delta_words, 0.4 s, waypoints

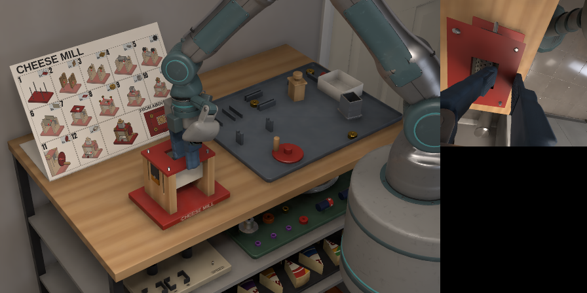R -58 1019 1335, 6 99 -8, 61 -10 -78, 32. Base. Camera 1165, 0 59 81, 100 -1 0

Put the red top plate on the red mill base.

R right 0 tipaway 0 open 15 B500500500
